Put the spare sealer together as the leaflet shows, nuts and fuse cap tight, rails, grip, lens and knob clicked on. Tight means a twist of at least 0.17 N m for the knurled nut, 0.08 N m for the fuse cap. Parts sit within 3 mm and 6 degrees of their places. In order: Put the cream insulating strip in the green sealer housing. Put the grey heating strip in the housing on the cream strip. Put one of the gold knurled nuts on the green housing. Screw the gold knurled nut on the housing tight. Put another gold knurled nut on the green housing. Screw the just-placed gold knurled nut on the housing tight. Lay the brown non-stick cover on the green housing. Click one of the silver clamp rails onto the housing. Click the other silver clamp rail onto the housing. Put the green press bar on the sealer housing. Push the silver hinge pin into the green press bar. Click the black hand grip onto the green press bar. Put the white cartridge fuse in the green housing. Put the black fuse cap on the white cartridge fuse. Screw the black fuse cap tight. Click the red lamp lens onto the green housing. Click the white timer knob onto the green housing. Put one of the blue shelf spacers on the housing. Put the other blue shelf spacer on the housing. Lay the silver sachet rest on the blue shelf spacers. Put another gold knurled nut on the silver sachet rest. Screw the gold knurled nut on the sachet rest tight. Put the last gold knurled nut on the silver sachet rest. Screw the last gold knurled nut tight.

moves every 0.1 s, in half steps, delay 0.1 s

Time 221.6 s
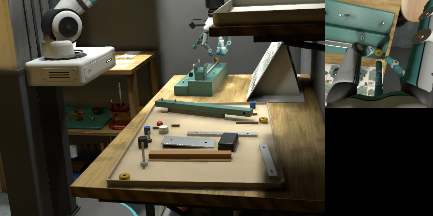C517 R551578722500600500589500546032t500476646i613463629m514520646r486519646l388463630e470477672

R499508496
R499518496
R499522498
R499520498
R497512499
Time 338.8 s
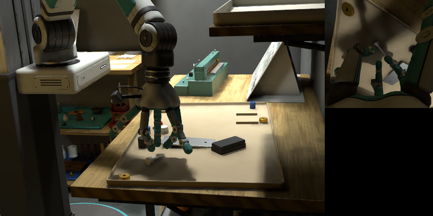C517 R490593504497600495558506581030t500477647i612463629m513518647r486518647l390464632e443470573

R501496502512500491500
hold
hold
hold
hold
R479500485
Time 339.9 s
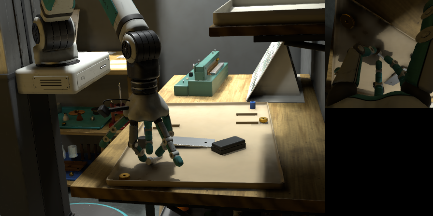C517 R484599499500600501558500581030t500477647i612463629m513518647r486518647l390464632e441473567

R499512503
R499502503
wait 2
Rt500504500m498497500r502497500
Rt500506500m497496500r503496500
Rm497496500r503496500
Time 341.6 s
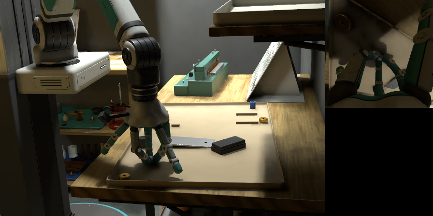C517 R484600499500600500559500581009t500491645i609465633m509511646r491511646l394466635e442474567

Rt500518487i494502505m487485488l504501503
Ri494502504
R498492501i494502504
R498480501i494502504
R498468501i493502504
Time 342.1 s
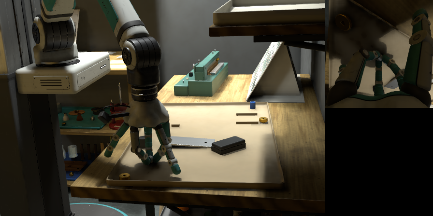C517 R484600499500600500559500581009t500491645i600468639m509511646r491511646l399467640e442474567

R499460503
R499468503
R499484503t500518488i496501502m486485488r513485488
R500494500
Ri496501502r514485488
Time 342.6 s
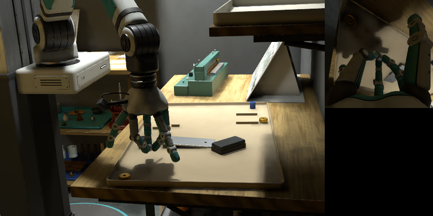C517 R484593500500600500559500581009t500491645i593470643m509511646r491511646l400467640e440471570

R498498501
R500496517499504498500
R504490544499510498500
R509484574499516498500
R514480602499522498500
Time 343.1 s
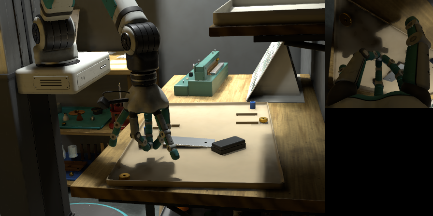C517 R485592503501600500561500579009t500490645i589471645m508511646r491511646l400467640e440469572

R516478620499526496500
R517476626500528496500
R515476627500528496500m485486487r514485487
R517476626500526496500
R517476626502526495500
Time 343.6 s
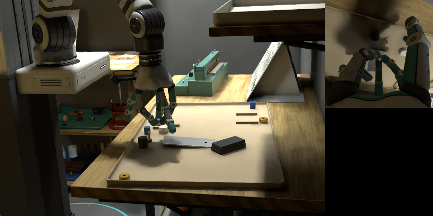C517 R490586538504600498580498560009t500490645i589471645m508511646r491511646l400467640e434454596

R516478625502528495500
R516478625502528495500
R516476625504528494500
R516476625505528496500
R519478626503528497500m485486487r515485487
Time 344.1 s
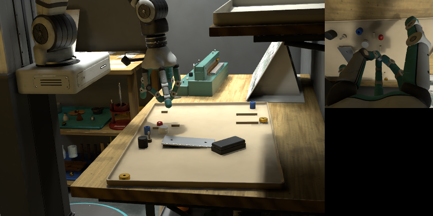C517 R496580573508600497593494537009t500490645i589471645m508511646r491511646l400467640e424449613

R519478626502528495500
R518476624504526494500
R518476624504526494500
R517478626504528494500
R517476626507528495500
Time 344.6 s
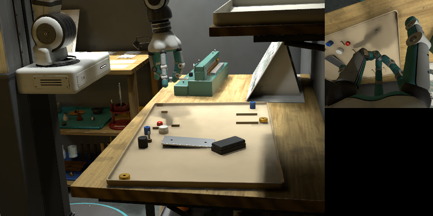C517 R501575603511599495599490514009t500490645i589471645m508511646r491511646l400467640e417447620

R518476624507528495500
R520476623504526494500t500517488m484486487r516486486
R519476626504526494500
R520480623507526495500
R519486621507526495500
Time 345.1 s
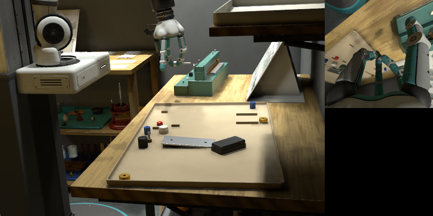C517 R506569638515599494598484487009t500490645i589471645m508511646r492511646l400467640e416447623

R515508599505522496500
R510542558503514497500
R506556526504506499500
R501542508
R500522500
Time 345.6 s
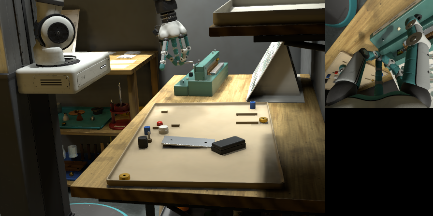C517 R509576660517598494594482470009t500490645i589471645m508511646r492511646l400467640e428449631

R499508496
hold
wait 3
Rt500517489m483487486r517486486
R499498498
hold
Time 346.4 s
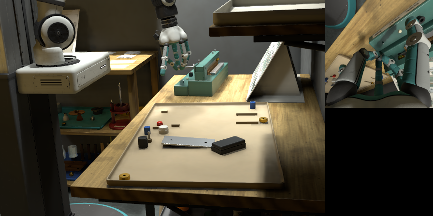C517 R509578660517598495594482471009t500490645i589471645m508511646r492511646l400467640e429450631

R499498498
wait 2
R503500497
R509500495
R511498496
R511498496
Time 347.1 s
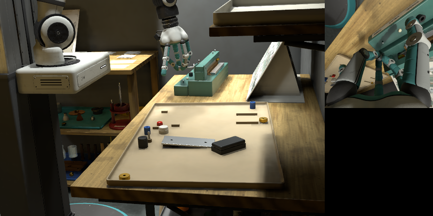C517 R511579659517598495594482471009t500490645i589471645m508511646r492511646l400467640e430450631

R511498496
R513496495
R511496496
hold
hold
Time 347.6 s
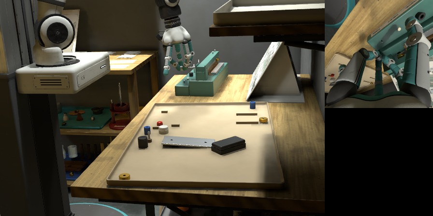C517 R512579658516598494594483471008t500490646i589471645m508510645r492510645l400467640e431450631

hold
R499498498501496497500
R495498498
R497498497499498498500
R499498496
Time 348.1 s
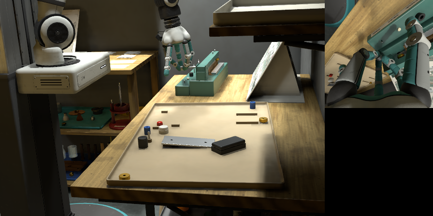C517 R512579658518598495594482473008t500490646i589471645m508510645r492510645l400467640e430450631

R500498496
hold
R501496497
hold
R502496499
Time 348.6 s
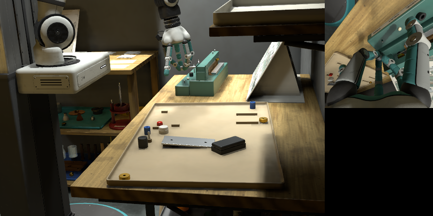C517 R512578658518598495594482473008t500490646i589471645m508510645r492510645l400467640e430450631

R502496499
R503496501
hold
R503498501m483488487r518487486
R503500501
